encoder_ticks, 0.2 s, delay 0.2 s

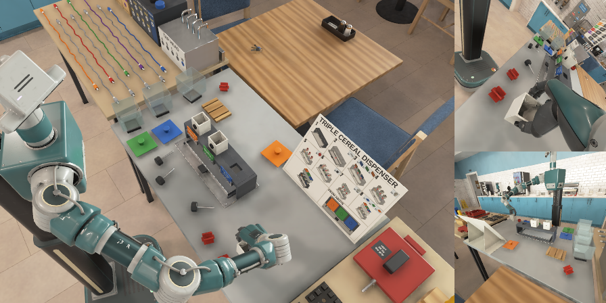R joints 69 45 -93 57 125 -75 -109, 543 -250 126, 0 1 -100, -34 94 0, 52, tips 15 14 124, 24 81 125, 7 81 125, -10 40 61, -21 39 56. Torso joints 790. Base. Camera 351 -659 1320, 16 56 -82, 96 -27 0
2834,2557,991,2700,3471,1192,807,52,15,14,124,24,81,125,7,81,125,-10,40,61,-21,39,56,790,0,0,2048

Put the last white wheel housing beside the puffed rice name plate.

2837,2559,993,2709,3471,1194,821,37,16,38,120,23,69,124,6,67,123,-10,41,57,-21,40,52,790,0,0,2048
